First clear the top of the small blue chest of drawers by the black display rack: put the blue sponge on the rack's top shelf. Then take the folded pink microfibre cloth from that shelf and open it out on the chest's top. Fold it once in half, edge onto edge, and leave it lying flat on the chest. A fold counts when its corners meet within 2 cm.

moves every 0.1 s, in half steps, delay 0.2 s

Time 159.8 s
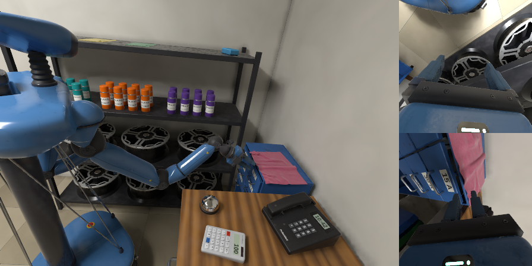C528 R581649451589545495545411497026e465664427 L365730515510599510428500569094e304688454

R491512598502488481500
R494512588500488483500
R501510576501488486500
R505510569502490487500
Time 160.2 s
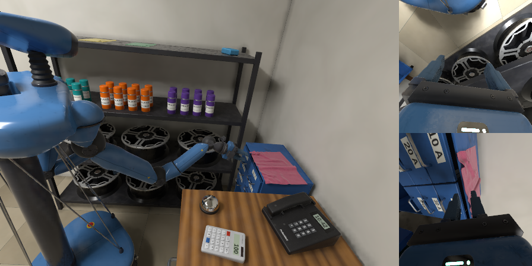C528 R579652474595531503531405501026e460666434 L365730515510599510428500569094e304688454

R510510560502492487500
R512512554501492488500
R511508536502492491500
R504502515
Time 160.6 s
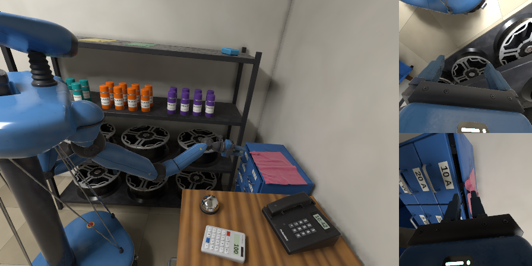C528 R580654489597521511521402502026e459664439 L365730515510599510428500569094e304688454

hold
hold
hold
hold
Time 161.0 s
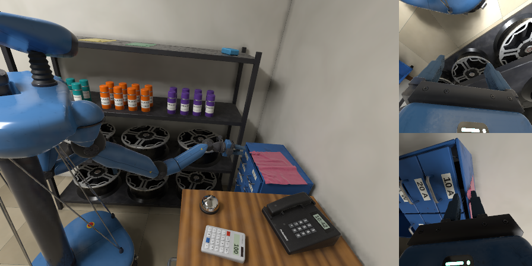C528 R581655494597517514517402502026e460662441 L365730515510599510428500569094e304688454

hold
R500502497
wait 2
R520500503500508500496
R536500505500516500500
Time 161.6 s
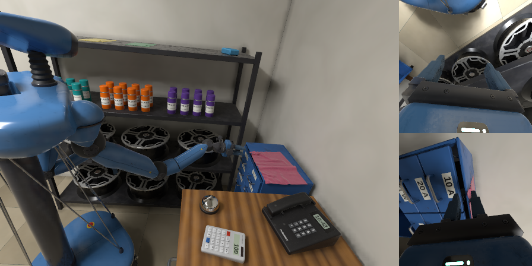C528 R581656494597517514517402502026e460662440 L365730515510599510428500569094e304688454

R536498505500514500500
R528500503499508502500
R523500500500504500500
R518500499500504500500
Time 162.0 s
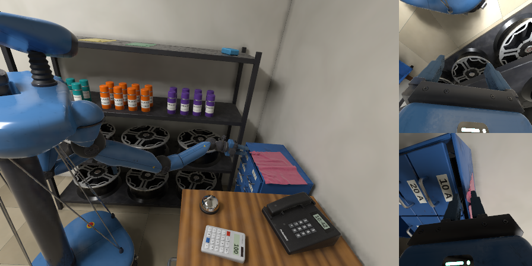C528 R587656494598517506517402501022e465654444 L365730515510599510428500569094e304688454

R512500501
hold
R500500500
R498498499500500500477
